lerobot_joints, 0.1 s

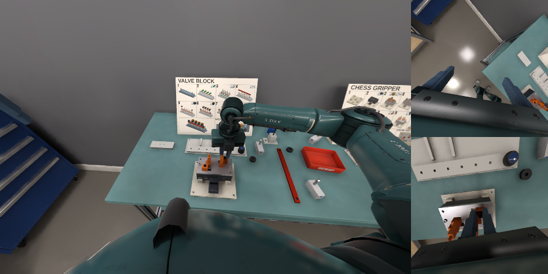R joints 74 41 -84 108 -103 90 -105, 425 -148 962, 0 0 -100, -14 -99 0, 15. L joints -3 118 16 111 -69 81 -133, 403 400 1210, 24 8 -97, 34 -94 0, 110. Torso joints 466. Base. Head -10 45. Camera 109 -14 1396, 70 -12 -71, -17 -98 0
{"right_j1.pos": 74.0, "right_j2.pos": 40.8, "right_j3.pos": -83.6, "right_j4.pos": 108.3, "right_j5.pos": -102.8, "right_j6.pos": 89.8, "right_j7.pos": -104.9, "right_grip.pos": 13, "left_j1.pos": -2.5, "left_j2.pos": 118.5, "left_j3.pos": 16.5, "left_j4.pos": 110.8, "left_j5.pos": -69.4, "left_j6.pos": 81.0, "left_j7.pos": -133.4, "left_grip.pos": 100, "t1.pos": 466.1, "forward.pos": 0.0, "left.pos": 0.0, "turn_left.pos": 0.0, "pan.pos": -10.1, "tilt.pos": 45.0}

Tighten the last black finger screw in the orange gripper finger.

{"right_j1.pos": 72.4, "right_j2.pos": 41.2, "right_j3.pos": -81.6, "right_j4.pos": 108.8, "right_j5.pos": -103.7, "right_j6.pos": 91.0, "right_j7.pos": -78.8, "right_grip.pos": 0, "left_j1.pos": -2.5, "left_j2.pos": 118.5, "left_j3.pos": 16.5, "left_j4.pos": 110.8, "left_j5.pos": -69.4, "left_j6.pos": 81.0, "left_j7.pos": -133.4, "left_grip.pos": 100, "t1.pos": 466.1, "forward.pos": 0.0, "left.pos": 0.0, "turn_left.pos": 0.0, "pan.pos": -10.0, "tilt.pos": 45.0}
